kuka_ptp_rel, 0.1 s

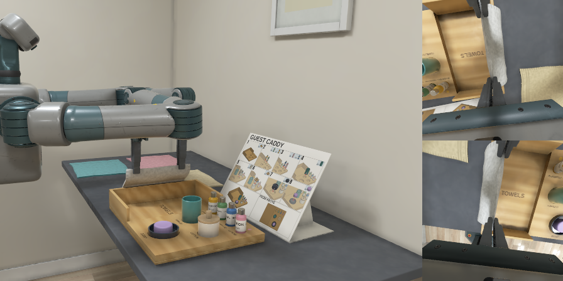R joints 93 27 -83 127 -83 94 -79, 441 -66 947, 0 2 -100, -1 -100 -2, 4. L joints 93 5 -86 80 92 -97 -104, 617 -67 947, -1 3 -100, 0 100 3, 4. Torso joints 637. Base. Camera 0 -1435 1324, 47 86 -18, 88 -47 3

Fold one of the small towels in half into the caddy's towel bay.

R: PTP_REL {A1 -1.10, A2 1.84, A3 -0.13, A4 0.85, A5 -1.13, A6 -0.71, A7 -1.08}
R: GRIP(2.4)
L: PTP_REL {A1 -0.50, A2 -1.67, A3 -0.61, A4 -1.78, A5 -0.58, A6 -0.01, A7 -0.15}
L: GRIP(0.0)
